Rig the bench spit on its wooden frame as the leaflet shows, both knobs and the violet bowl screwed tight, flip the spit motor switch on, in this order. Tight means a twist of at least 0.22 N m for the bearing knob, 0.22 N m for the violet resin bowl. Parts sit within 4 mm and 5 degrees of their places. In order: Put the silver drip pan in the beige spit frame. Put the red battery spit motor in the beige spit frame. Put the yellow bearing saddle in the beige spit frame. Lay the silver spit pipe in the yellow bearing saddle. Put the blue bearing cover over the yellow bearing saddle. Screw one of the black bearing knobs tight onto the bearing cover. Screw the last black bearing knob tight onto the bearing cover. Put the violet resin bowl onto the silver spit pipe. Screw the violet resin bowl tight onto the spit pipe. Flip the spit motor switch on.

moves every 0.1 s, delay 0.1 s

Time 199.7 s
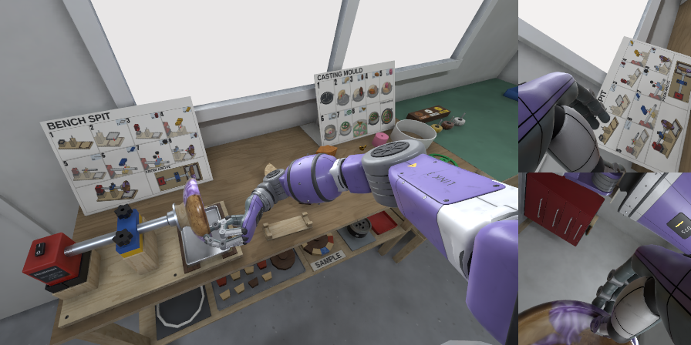C546 R472607313402505479519477405007t515535624i524558625m507557625r490540565e560562315 L380560314477591536464526411053t515487624i521419626m504419625r488419622e380548207 E478545

R494471512458500483500t502519493i499493497m499491496
R492474516458500484500r500500497
R490477521457500484500r500500497
R489482523458500483500e491501501
R488487526458500483500r500501497e491500501
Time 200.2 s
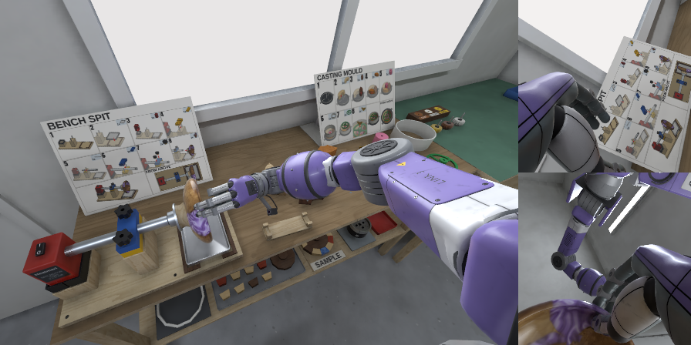C546 R468594322406516470501413451005t515536624i524557624m506556625r490540560e555562316 L380560314477591535464526411053t515487624i521419626m504419625r488419622e380548207 E478545

R487491527459501483500e491502500
R488496526462501484500e493503499
R490500521470501488500r500501498e494503499
R494501512482501493500
R497501505493501497500
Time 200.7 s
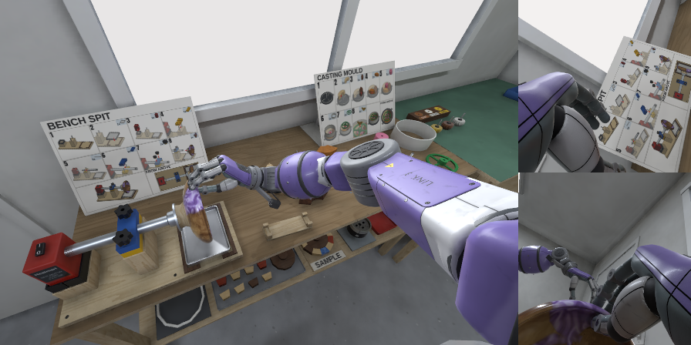C546 R464592334410517460478403508005t515536624i524557624m506556625r490542557e551563316 L380560314477591535464526411053t515487624i521419626m504419625r488419622e380548207 E478545

Rr500501499
hold
R499500501499500499500
R497502506492500496500
R494504512484500493500
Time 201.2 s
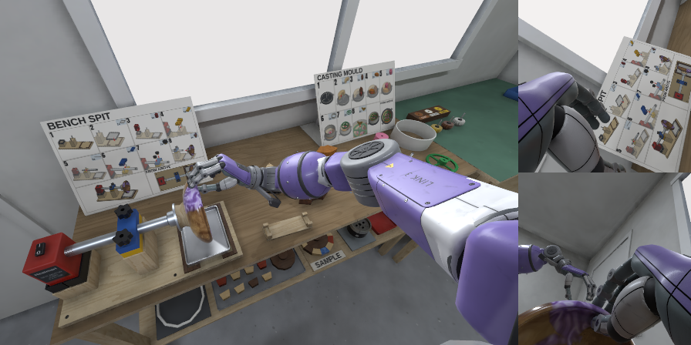C546 R463592335410517459475404515005t515536624i524557624m506556625r490543556e551563316 L380560314477591536464526411053t515487624i521419626m504419625r488419622e380548207 E478545

R493506515479500491500
R493507514480500491500
R496505509487501494500
R498503503496501498500
hold
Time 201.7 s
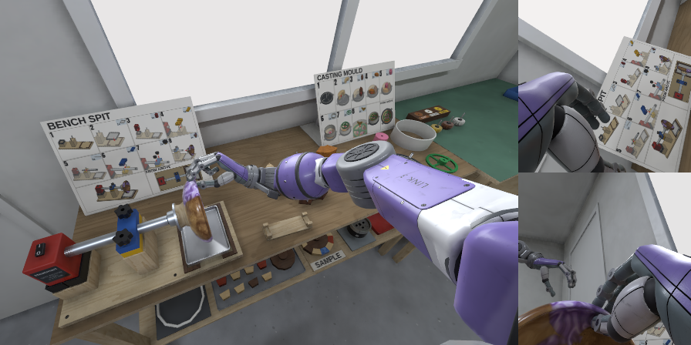C546 R461594340412515455466415539005t515536624i524557624m506557625r490543556e550564315 L380560314477591536464526411053t515487624i521419626m504419625r488419622e380548208 E478545

hold
Rt501514496i499495499m500493497
Rt500505499i500498500m500497499
Rt500499500i500501500m500501500
Rt500499500
R499501500t500498500i500502500m500502500
Rt500498500i500503500m500502500
Rt500494500i500506500m500507500r500499501
